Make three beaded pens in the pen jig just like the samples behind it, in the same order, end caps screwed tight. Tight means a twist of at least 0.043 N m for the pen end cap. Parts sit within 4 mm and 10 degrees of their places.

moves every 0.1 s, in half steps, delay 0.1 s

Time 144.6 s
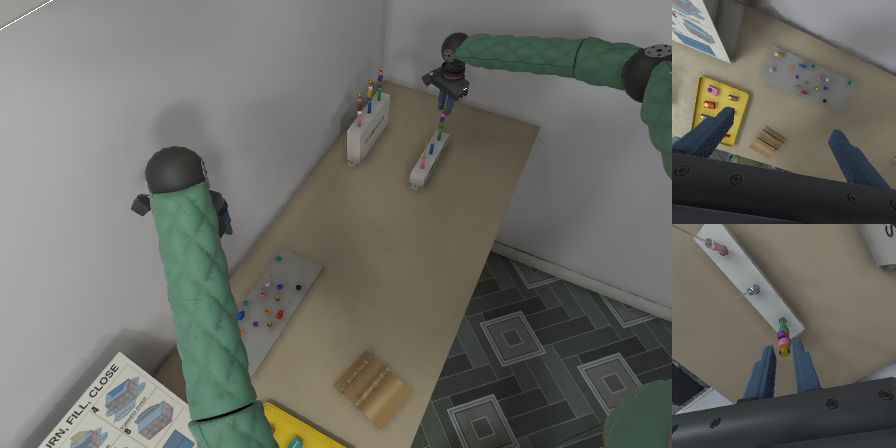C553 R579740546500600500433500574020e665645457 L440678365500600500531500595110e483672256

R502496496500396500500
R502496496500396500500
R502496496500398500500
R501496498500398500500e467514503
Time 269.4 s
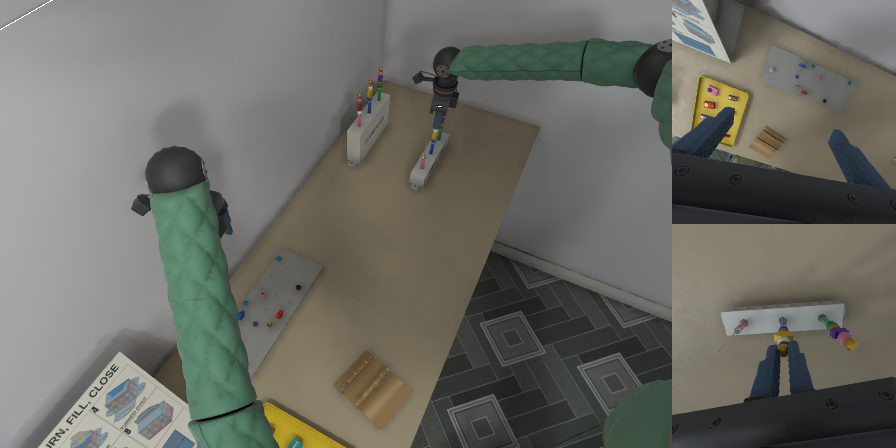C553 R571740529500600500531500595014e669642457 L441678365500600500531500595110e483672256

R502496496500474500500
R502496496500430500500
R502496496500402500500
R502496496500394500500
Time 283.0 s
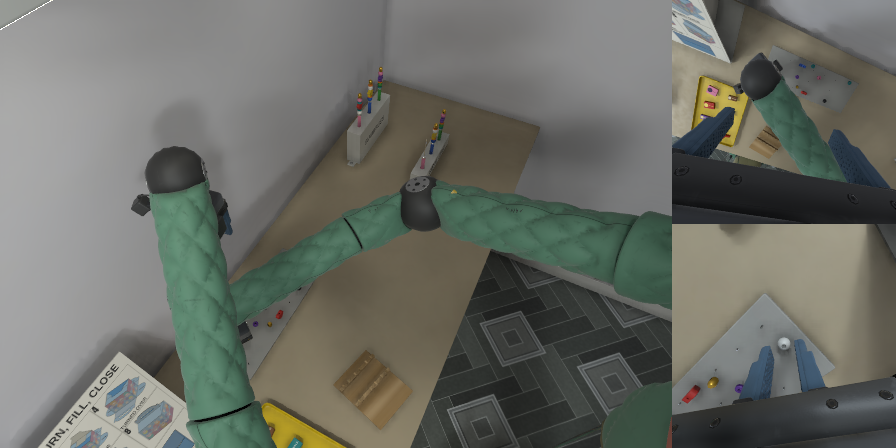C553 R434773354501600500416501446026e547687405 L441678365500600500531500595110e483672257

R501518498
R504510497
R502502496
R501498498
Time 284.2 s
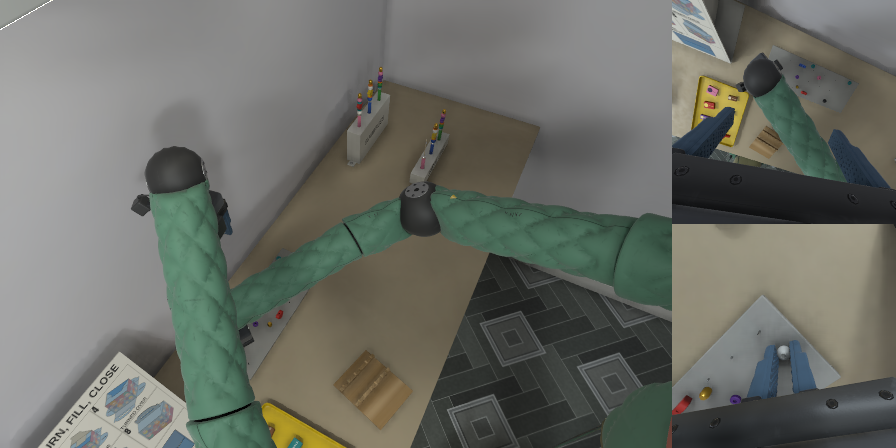C553 R434777354501600500416501445015e547689403 L440678365500600500531500595110e483672257

R503450499
R503456499e488484496
R501472498
hold
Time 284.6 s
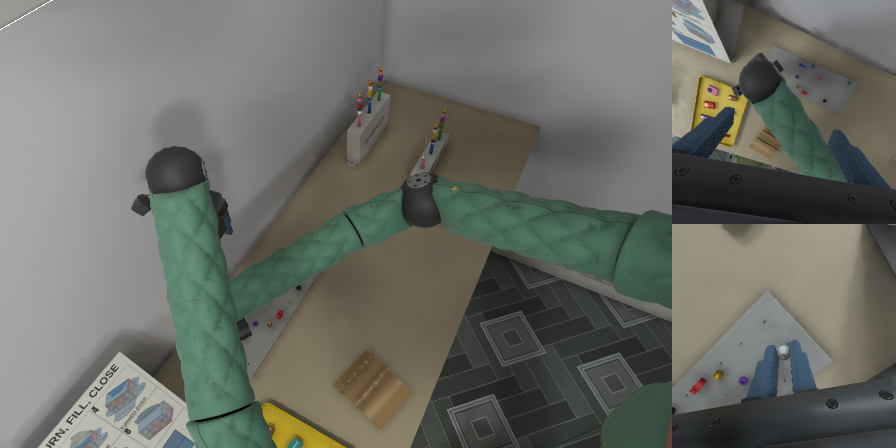C553 R434768355500600500416500446015e547685406 L441678365500600500531500595110e483672257

hold
hold
R518492514502492501500
R536488535502484501500
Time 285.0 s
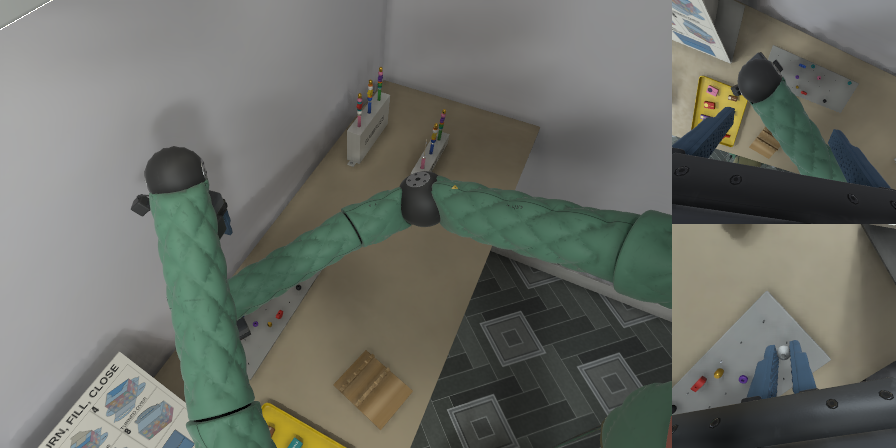C553 R434767355501600500417501445015e547684406 L440678365500600500531500595110e483672257

R553484558499478502500
R565482569498474499500e549488553
R572478577500472500500e553482558
R570478573501470498500e556486552
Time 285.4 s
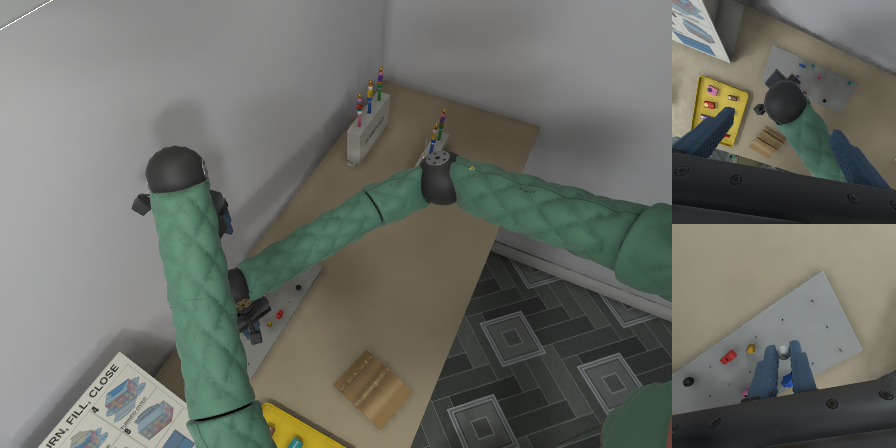C553 R446764368499600500428500431015e557681419 L441678366500600500531500595110e483672257

R571480574501470498500e557486551
R570478573501470498500e560480550
R571476576500468500500e563482547
R570478573498470499500e562482542
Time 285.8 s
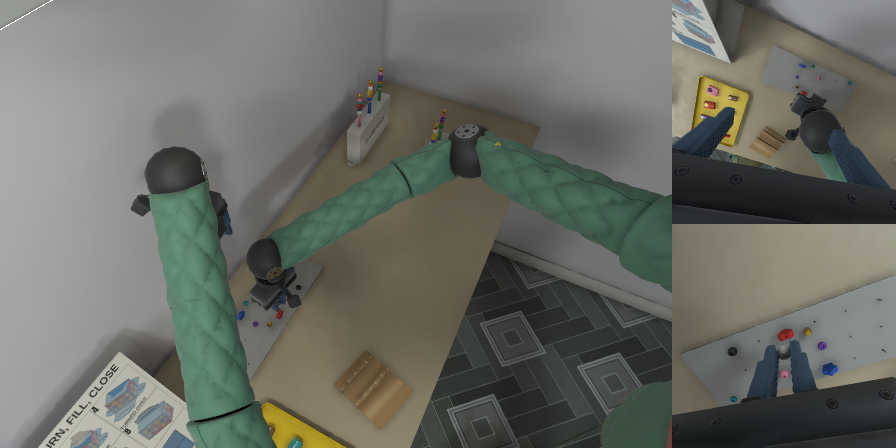C553 R461760385499600501446500416015e573676433 L440678365500600500531500595110e483672256

R570480573499472497500e561478539
R571480576501470498500
R570478573500470500500
R568478572500470500500
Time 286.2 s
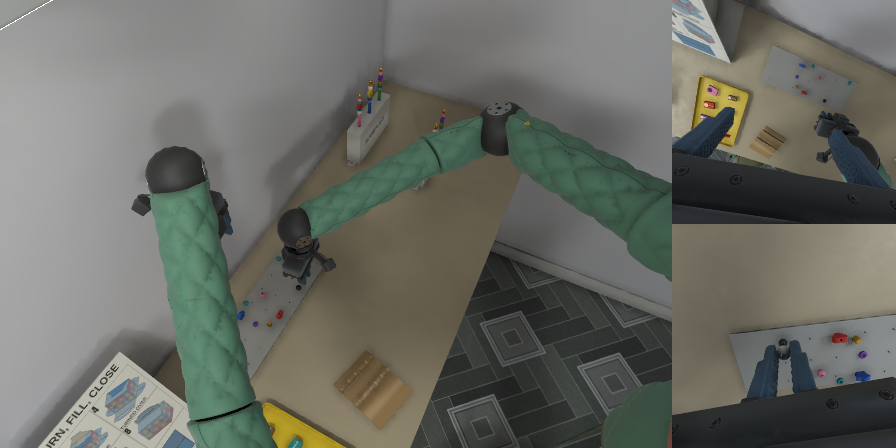C553 R477756402500600500467500406015e590670444 L441678366500600500531500595110e483672256

R569478575501470498500
R571476576501470498500e561472526
R570478573500470500500
R571478574500470500500
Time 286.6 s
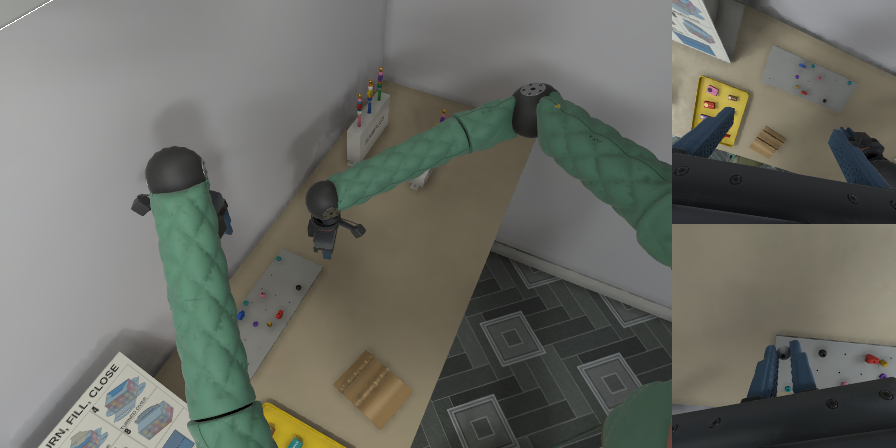C553 R492752419500600500489500401015e608663452 L441678366500600500531500595110e483672256

R571480574501470498500
R568480572500470500500
R571480576500470500500
R571480574500470500500
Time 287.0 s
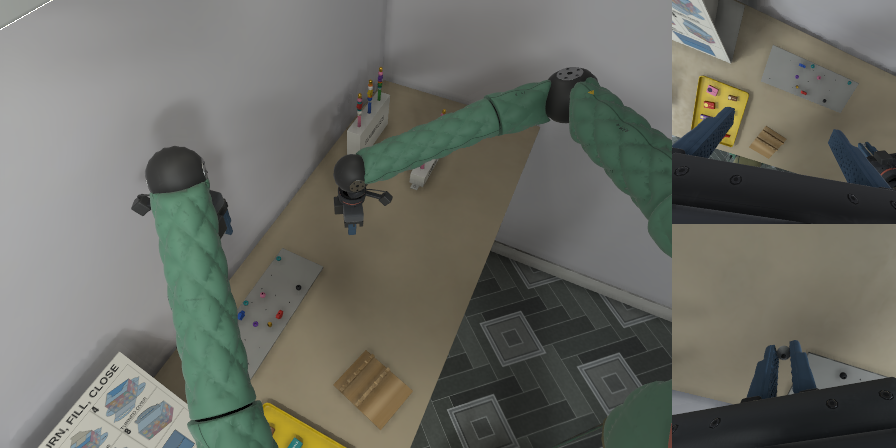C553 R507748436499600500513500401015e626657457 L441678366500600500531500595110e483672256

R570480573501470498500e551478507
R569480575501470498500e552478505
R568478572500472500500e548478503
R570478573502472501500
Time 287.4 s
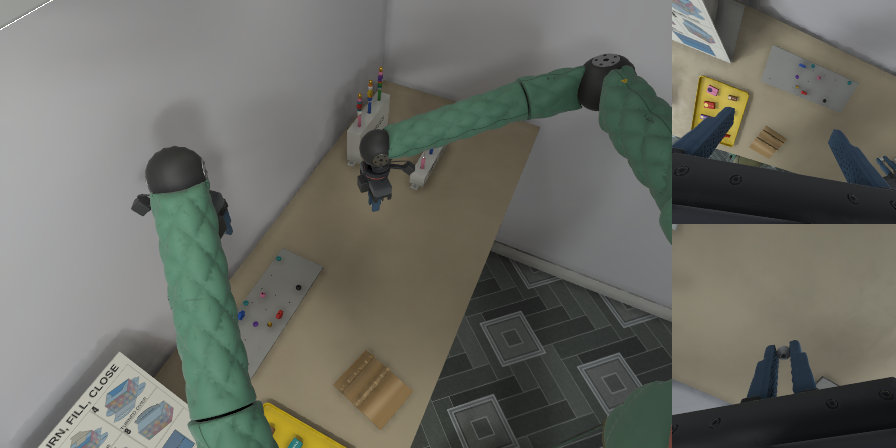C553 R522745453500600500535500406015e642651459 L441678366500600500531500595110e483672256

R570476573502470501500
R570478573500470500500
R568480572500470500500
R571478574501470498500
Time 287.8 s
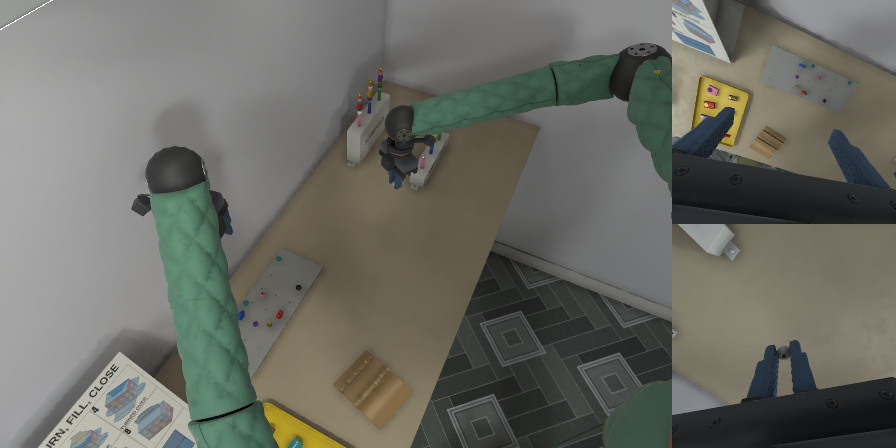C553 R538741470499600500555501417015e657645458 L441678365500600500531500595110e483672256

R571478574501470498500
R571478576500470500500
R569480575502472501500
R566482576502472501500
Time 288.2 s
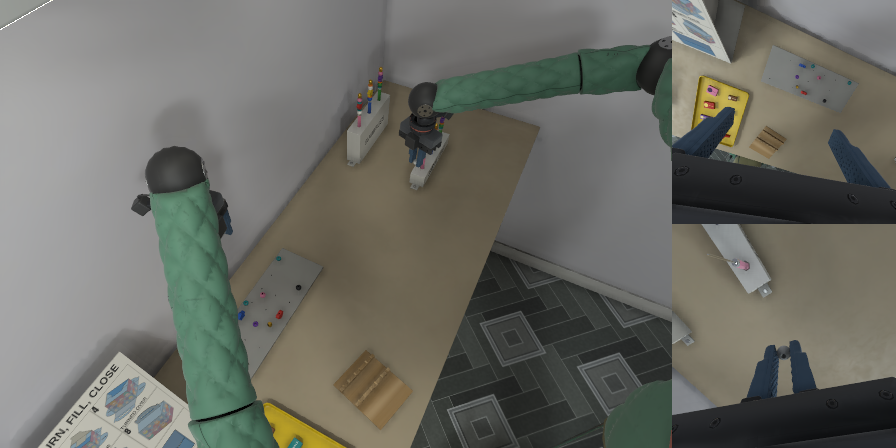C553 R553737487499600500573500432015e669640457 L441678366500600500531500595110e483672256

R550486581500470500500
R535490587501468498500
R514496571501474498500
R500500547502484501500
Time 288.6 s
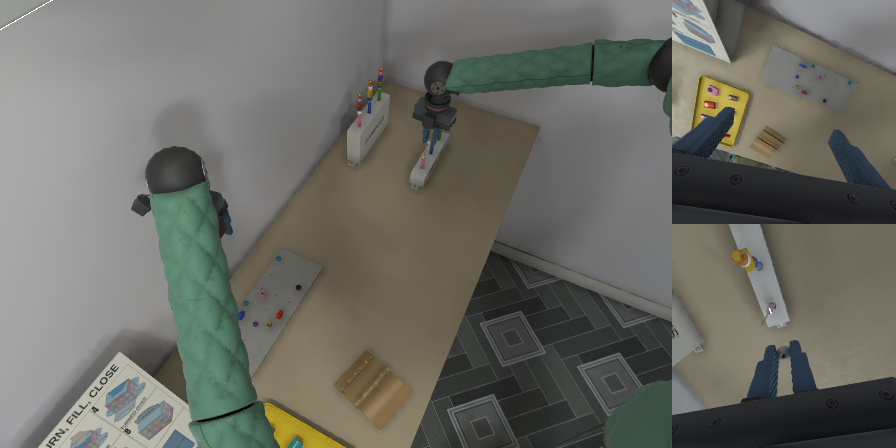C553 R563735506500600500587500450015e674638456 L441678365500600500531500595110e483672256

R495498522502492501500
hold
R502494496
hold
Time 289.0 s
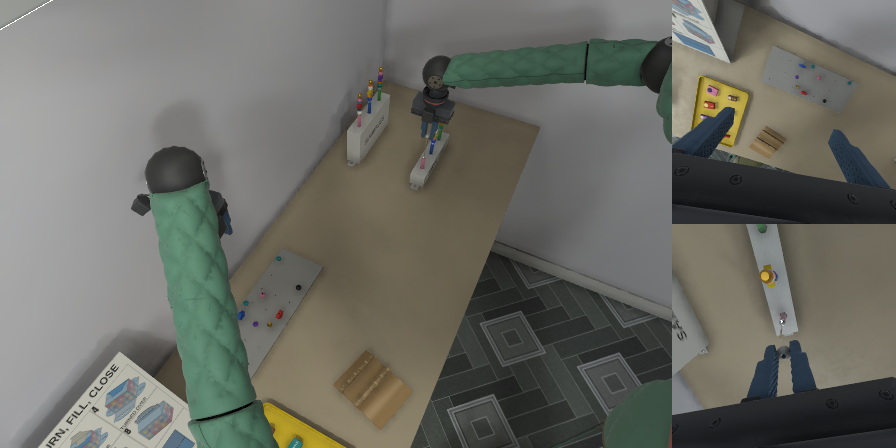C553 R562735511499600500589501455015e672639456 L440678366500600500531500595110e483672256

hold
hold
hold
hold
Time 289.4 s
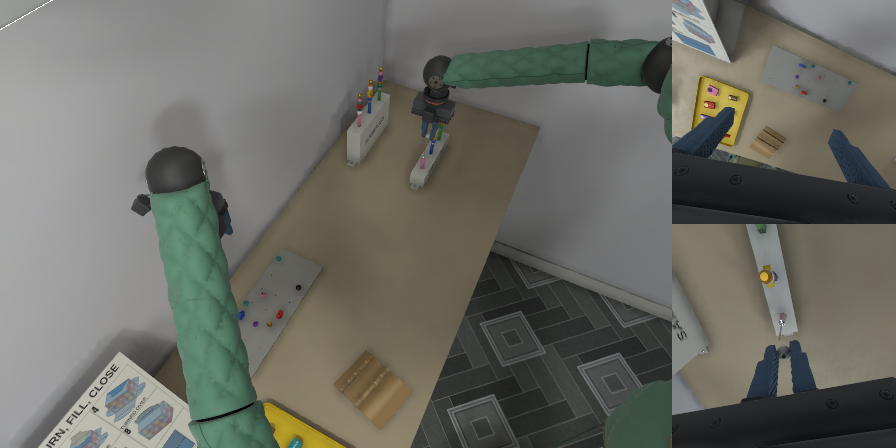C553 R562735511499600500589501455015e672639456 L441678366500600500531500595110e483672256

hold
R500494496
hold
hold
hold
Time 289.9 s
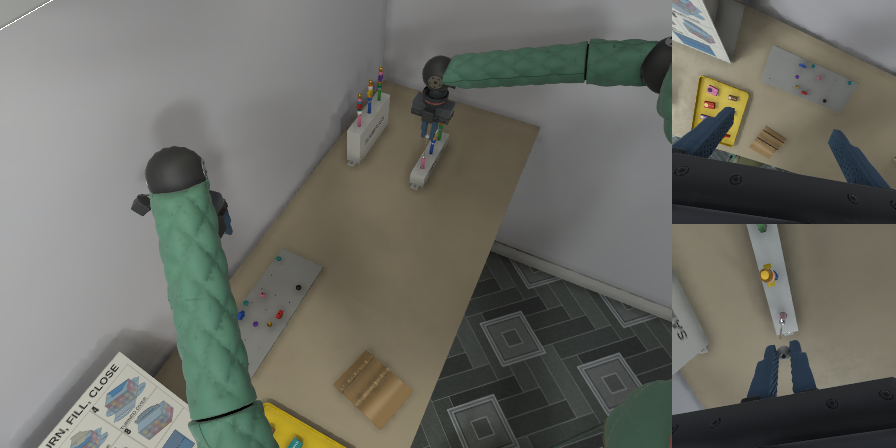C553 R562735510499600500589501455015e671639456 L441678365500600500531500595110e483672256

R503506506
R504516514
R503512511
hold
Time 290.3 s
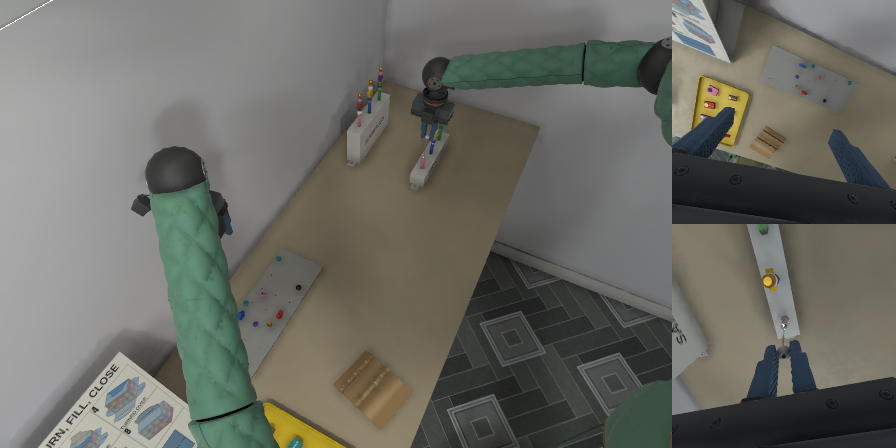C553 R562738512499600500589500455015e670640457 L441678365500600500531500595110e483672256

hold
hold
hold
hold
